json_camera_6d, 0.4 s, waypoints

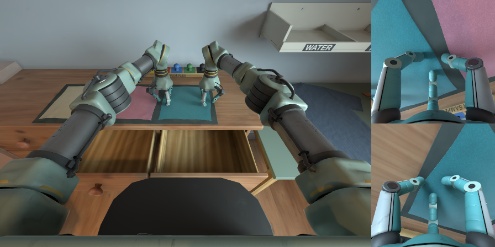R 112 -117 739, 3 64 77, -100 0 4, 37, tips 0 -27 145, 24 14 145, -21 13 145. L -110 -123 743, -3 63 78, -100 -4 -1, 39, tips 0 27 145, 26 -14 145, -23 -13 145. Base. Head 0 50. Camera 1389, 0 -63 -77
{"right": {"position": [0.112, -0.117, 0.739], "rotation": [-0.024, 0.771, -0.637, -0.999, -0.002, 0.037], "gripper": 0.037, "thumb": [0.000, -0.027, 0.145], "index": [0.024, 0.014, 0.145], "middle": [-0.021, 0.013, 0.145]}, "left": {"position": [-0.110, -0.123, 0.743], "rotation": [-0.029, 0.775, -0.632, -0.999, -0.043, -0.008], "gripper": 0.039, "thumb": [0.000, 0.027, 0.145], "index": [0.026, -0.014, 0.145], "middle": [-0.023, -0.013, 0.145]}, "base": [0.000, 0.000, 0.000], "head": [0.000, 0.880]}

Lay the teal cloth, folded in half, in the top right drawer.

{"right": {"position": [0.110, -0.117, 0.742], "rotation": [-0.024, 0.773, -0.634, -0.999, 0.002, 0.041], "gripper": 0.024, "thumb": [0.000, -0.020, 0.143], "index": [0.014, 0.008, 0.142], "middle": [-0.013, 0.007, 0.142]}, "left": {"position": [-0.109, -0.122, 0.746], "rotation": [-0.027, 0.774, -0.632, -0.999, -0.045, -0.013], "gripper": 0.022, "thumb": [0.000, 0.018, 0.143], "index": [0.013, -0.008, 0.142], "middle": [-0.011, -0.007, 0.142]}, "base": [0.000, 0.000, 0.000], "head": [0.001, 0.880]}
